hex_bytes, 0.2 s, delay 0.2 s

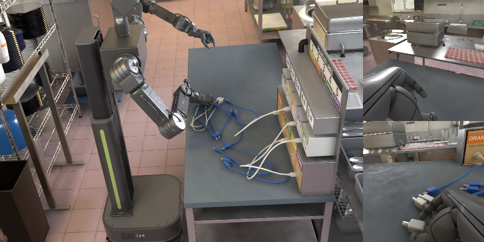R 33 1160 1928, 15 71 69, 98 0 -21, 15, tips 13 20 104, 13 58 105, 5 36 62, -8 33 55, -18 33 50. L 76 950 2144, 41 76 -50, -78 0 -63, 17, tips 13 -19 104, 13 -60 105, 5 -37 62, -8 -34 56, -18 -33 50. Base. Camera 1178, -5 55 83, 100 9 0

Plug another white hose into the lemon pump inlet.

7FB7FE800800800800D24800800800800800800800800800800800800800800800800800800800800800C99800800800800800800800800800800800800800800800800800800
